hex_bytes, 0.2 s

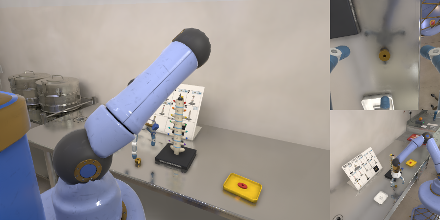R -99 441 736, 0 100 0, -89 0 -45, 121, tips 0 -68 147, 59 34 147, -60 35 147. Base. Camera 525, 1 35 94, 100 -4 0

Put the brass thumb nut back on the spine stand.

7FB80084E7FF8017514368008248007B17D17FF8437D97FF800800800
